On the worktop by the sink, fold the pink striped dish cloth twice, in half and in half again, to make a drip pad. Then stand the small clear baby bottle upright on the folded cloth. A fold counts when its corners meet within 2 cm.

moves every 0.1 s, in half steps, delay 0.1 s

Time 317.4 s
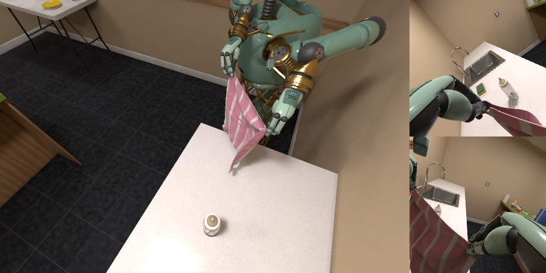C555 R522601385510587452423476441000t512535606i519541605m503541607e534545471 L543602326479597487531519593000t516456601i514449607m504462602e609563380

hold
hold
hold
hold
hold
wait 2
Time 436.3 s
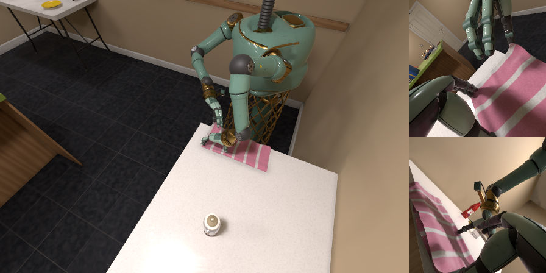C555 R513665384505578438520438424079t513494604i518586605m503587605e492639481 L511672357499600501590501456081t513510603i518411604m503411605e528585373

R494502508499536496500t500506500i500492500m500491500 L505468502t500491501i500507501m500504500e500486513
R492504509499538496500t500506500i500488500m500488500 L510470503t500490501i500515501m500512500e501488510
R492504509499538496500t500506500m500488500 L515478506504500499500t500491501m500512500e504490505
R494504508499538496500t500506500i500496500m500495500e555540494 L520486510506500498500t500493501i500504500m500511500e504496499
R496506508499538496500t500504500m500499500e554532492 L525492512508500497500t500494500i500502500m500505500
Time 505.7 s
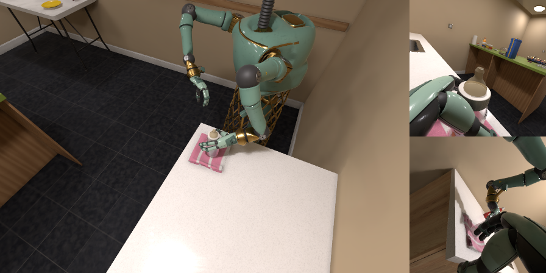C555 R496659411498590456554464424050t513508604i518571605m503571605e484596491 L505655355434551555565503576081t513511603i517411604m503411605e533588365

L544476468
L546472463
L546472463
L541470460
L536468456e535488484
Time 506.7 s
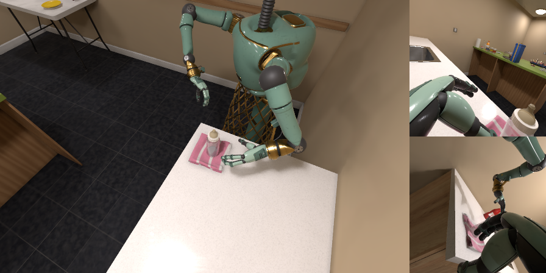C555 R497659411498590456554464424050t513508604i518571605m503571605e484596491 L524640333434551555566503575081t513511603i517411604m503411605e548584357

hold
hold
L501500504
hold
hold
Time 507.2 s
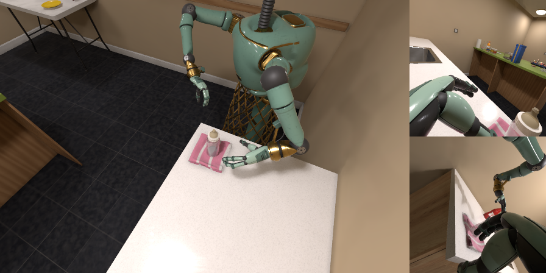C555 R496659411498590456554464424050t513508604i518571605m503571605e484596491 L525639332434551555565503576081t513511603i517411604m503411605e549583357

hold
hold
hold
hold
hold
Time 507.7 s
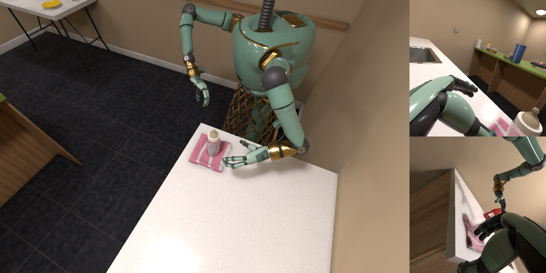C555 R497659411498590456554464424050t513508604i518571605m503571605e484596491 L525639331434551555565503576081t513511603i517411604m503411605e549584357

done
